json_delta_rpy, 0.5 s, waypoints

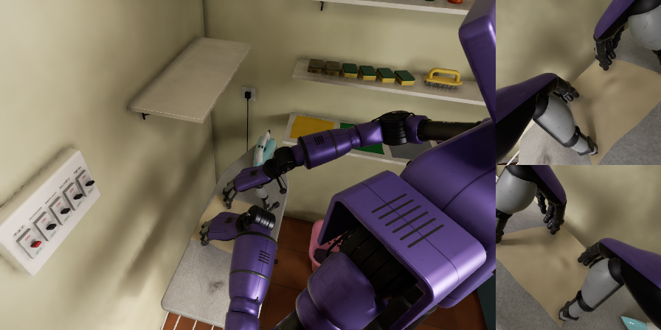R 735 234 905, 0 0 -100, 59 81 0, 158, tips 26 -9 218, 37 173 219, 7 177 219, -22 174 213, -48 174 184. L 592 405 905, 0 0 -100, -87 -50 0, 155, tips 26 8 218, 37 -172 219, 7 -175 219, -22 -172 212, -47 -168 186. Camera -97 732 2089, 63 -37 -69, -50 -87 2

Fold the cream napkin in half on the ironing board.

{"right": {"position": {"x": 0.5, "y": -0.1, "z": 7.8}, "rotation": {"roll": -0.4, "pitch": 0.4, "yaw": 0.0}, "grip": 0.93, "thumb": {"thumb_x": 0.1, "thumb_y": 0.1, "thumb_z": 0.0}, "index": {"index_x": -0.1, "index_y": -0.6, "index_z": 0.0}, "middle": {"middle_x": -0.6, "middle_y": -3.7, "middle_z": -0.2}, "ring": {"ring_x": 0.1, "ring_y": 0.3, "ring_z": 0.0}, "little": {"little_x": 0.1, "little_y": 0.0, "little_z": 0.0}}, "left": {"position": {"x": 0.0, "y": -0.1, "z": 7.6}, "rotation": {"roll": -0.2, "pitch": 0.2, "yaw": 0.0}, "thumb": {"thumb_x": 0.4, "thumb_y": 0.0, "thumb_z": 0.0}, "index": {"index_x": -0.1, "index_y": 0.1, "index_z": 0.0}, "middle": {"middle_x": 0.0, "middle_y": 2.6, "middle_z": 0.7}, "ring": {"ring_x": 0.1, "ring_y": -0.3, "ring_z": 0.0}, "little": {"little_x": -0.9, "little_y": -3.8, "little_z": -1.5}}}
